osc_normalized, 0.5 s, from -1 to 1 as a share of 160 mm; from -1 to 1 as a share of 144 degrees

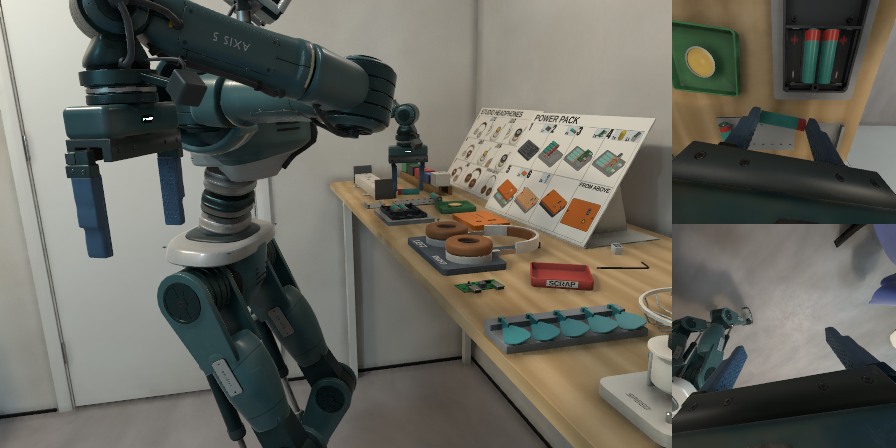R 164 -571 1075, 0 0 -100, 0 -100 0, 110. L 269 524 916, 0 1 -100, -97 -23 -1, 64. Base. Camera 499 -1011 1200, -28 93 -24, 96 27 -4

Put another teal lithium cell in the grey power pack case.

[0.000, 0.000, 0.000, 0.000, 0.000, 0.000, -1.00, -0.051, -0.143, 0.004, -0.001, 0.002, 0.138, 0.02, 0.000, 0.000, 0.000]
